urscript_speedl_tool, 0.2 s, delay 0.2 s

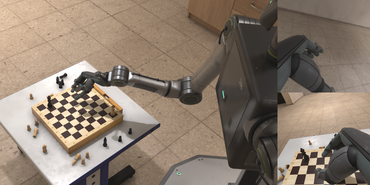R -192 1165 1168, -62 71 -33, -47 0 88, 20, tips 18 29 148, 18 82 149, 7 52 88, -11 48 79, -25 46 71. L -35 1017 276, -49 63 60, 71 -11 70, 114, tips 18 13 147, 25 -124 148, 5 -124 149, -15 -125 145, -33 -123 122. Camera 1699, 6 70 72, 100 -9 0

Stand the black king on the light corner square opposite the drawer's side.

speedl(in_tool([0.055, 0.064, 0.056, 0.00, 0.00, 0.00]), a=5) # right
rq_move(211) # right
set_thumb([0.000, 0.000, 0.000]) # right
set_index([0.000, 0.000, 0.000]) # right
set_middle([0.000, 0.000, 0.000]) # right
set_ring([0.000, 0.000, 0.000]) # right
set_little([0.000, 0.000, 0.000]) # right
speedl(in_tool([0.000, 0.000, 0.000, 0.00, 0.00, 0.00]), a=5) # left
rq_move(0) # left
set_thumb([0.000, 0.000, 0.000]) # left
set_index([0.000, 0.000, 0.000]) # left
set_middle([0.000, 0.000, 0.000]) # left
set_ring([0.000, 0.000, 0.000]) # left
set_little([0.000, 0.000, 0.000]) # left
